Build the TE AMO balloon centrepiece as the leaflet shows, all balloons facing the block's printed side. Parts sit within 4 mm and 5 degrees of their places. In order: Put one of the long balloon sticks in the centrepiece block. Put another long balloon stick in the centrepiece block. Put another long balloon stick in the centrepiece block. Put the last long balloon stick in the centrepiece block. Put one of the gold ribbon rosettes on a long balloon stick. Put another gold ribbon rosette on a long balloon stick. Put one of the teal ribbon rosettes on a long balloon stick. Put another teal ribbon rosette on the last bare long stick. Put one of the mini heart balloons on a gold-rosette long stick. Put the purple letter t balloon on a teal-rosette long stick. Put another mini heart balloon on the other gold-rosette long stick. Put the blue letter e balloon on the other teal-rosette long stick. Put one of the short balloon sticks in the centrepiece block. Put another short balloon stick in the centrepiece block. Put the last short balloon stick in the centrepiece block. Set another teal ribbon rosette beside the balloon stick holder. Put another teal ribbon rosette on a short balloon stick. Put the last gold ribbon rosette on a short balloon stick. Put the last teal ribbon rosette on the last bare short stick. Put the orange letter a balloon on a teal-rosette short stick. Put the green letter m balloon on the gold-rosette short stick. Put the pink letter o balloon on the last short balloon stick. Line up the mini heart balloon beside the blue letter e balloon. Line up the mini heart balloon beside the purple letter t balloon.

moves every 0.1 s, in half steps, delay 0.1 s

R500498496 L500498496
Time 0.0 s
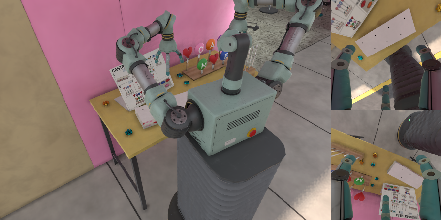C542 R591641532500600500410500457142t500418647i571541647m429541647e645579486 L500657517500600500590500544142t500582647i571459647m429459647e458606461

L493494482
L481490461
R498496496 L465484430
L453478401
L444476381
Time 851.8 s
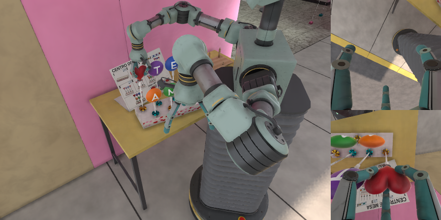C542 R460666514495600503401495511047t500471647i528516647m471518647e522599551 L513628380500600499494501600142t500582646i571459647m429459647e542590320

hold
hold
R498498504
R496496504498502498500
R494496506498502496500
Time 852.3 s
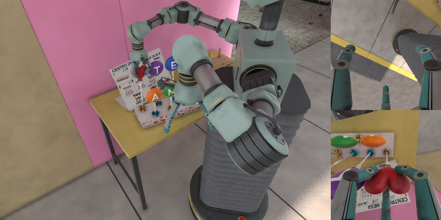C542 R460666514496600503401496512047t500471647i528516647m471518647e522599551 L513628380499600499494501600142t500582646i571459647m429459647e542590320

R492494507498502494500i497500499m505495499
R492494507
R492494507500500496500
hold
hold
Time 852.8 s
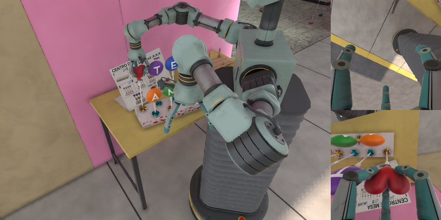C542 R458665515499600502401499513047t500471647i527516646m470517647e521600549 L513628380500600499494501600142t500582646i571459647m429459647e542590320

hold
hold
R510498503500500502500
R516498503
R516498505500500504500
R512498503
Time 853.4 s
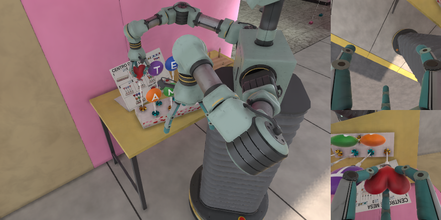C542 R459665516499600503401499512047t500471647i527516646m470517647e521600549 L513628380500600499494501600142t500582646i571459647m429459647e542590320

hold
hold
hold
R498498500500500498500
R494496498502500496500
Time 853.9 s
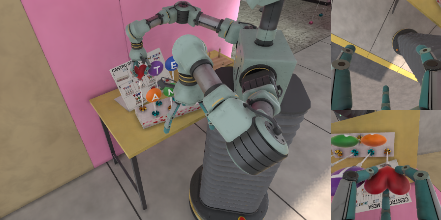C542 R460665516498600503401498512047t500471647i527516646m470517647e522599551 L513628380500600499494501600142t500582646i571459647m429459647e542590320

R490496499
R490496497504500496500
R492498499
hold
hold
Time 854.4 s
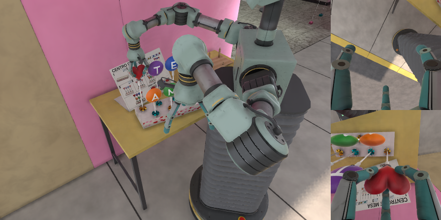C542 R458665515501600504401500512047t500471647i527516646m470517647e520600547 L513628380500600499494501600142t500582646i571459647m429459647e542590320

hold
hold
R502498502
R500498502
hold
hold
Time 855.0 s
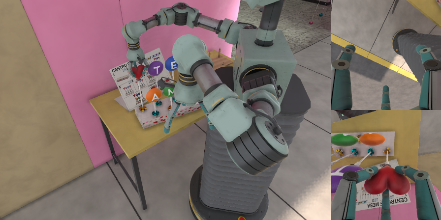C542 R457665515501600505401500512047t500471647i527516646m470517647e519600546 L513628380499600499494501600142t500582646i571459647m429459647e542590320

R502496502
hold
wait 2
Rt500502499i499501500m505497498
Rt500502500i499500500m503498499
Rt500501500i499500500m501499500
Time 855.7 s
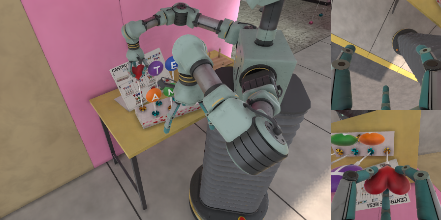C542 R457665515501600505401500512047t500471647i527516646m470517647e519600546 L513628380500600499494501600142t500582646i571459647m429459647e542590320

Rt500499500i500500499m499500500
Ri500500499
Ri501500500
hold
Rt500498500i502501501m499501500
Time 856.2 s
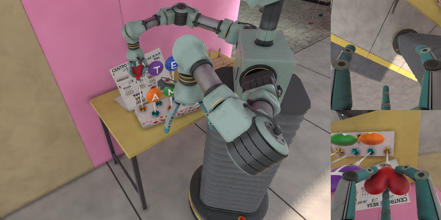C542 R457665515501600505401500512050t500470647i528516646m469518647e519600546 L513628380500600499494501600142t500582646i571459647m429459647e542590320

hold
Rt500496500i503502500m497502500
Rt500487500i510506500m491505500
Ri509505500m493504500
Rm496502500
